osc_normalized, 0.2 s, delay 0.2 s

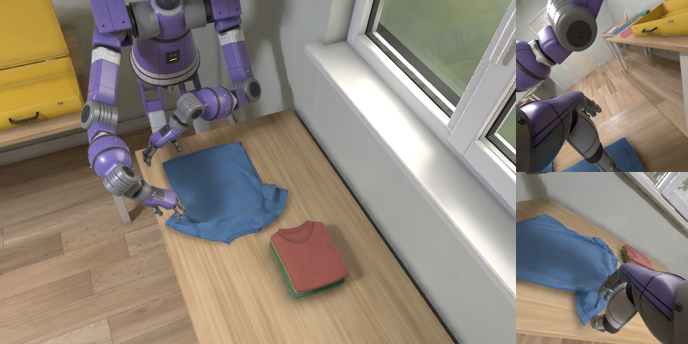R 613 -198 874, 0 1 -100, 31 95 1, 35, tips 15 22 124, 21 72 125, 4 72 125, -12 73 122. L 368 -149 877, 1 -6 -100, -8 99 -6, 96, tips 15 12 123, 21 -106 124, 4 -106 125, -13 -107 122. Base. Camera 1406 -272 2013, -57 27 -77, 39 92 3

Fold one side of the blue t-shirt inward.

[0.007, -0.001, -0.036, 0.000, 0.000, 0.000, 0.27, 0.000, 0.000, 0.000, 0.000, 0.000, 0.000, 0.000, 0.000, 0.000, 0.000, 0.000, 0.000, 0.001, -0.011, -0.037, 0.000, 0.000, 0.000, -0.61, 0.001, -0.061, 0.003, 0.000, 0.055, 0.002, 0.000, 0.060, 0.000, 0.000, 0.055, 0.000, 0.000, 0.000, 0.000]
